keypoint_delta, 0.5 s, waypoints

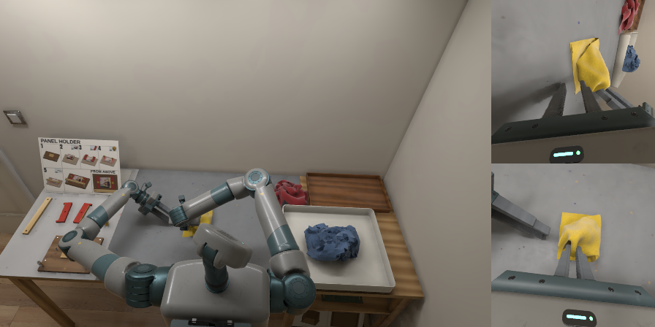R -241 1270 875, 2 88 47, 100 0 -4, 14. L -335 1310 926, 75 62 -22, 65 -76 6, 36. Base. Camera 1349, 1 70 71, 100 -2 0

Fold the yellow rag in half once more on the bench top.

R526466506506499499493499499 L500500500 B500500500
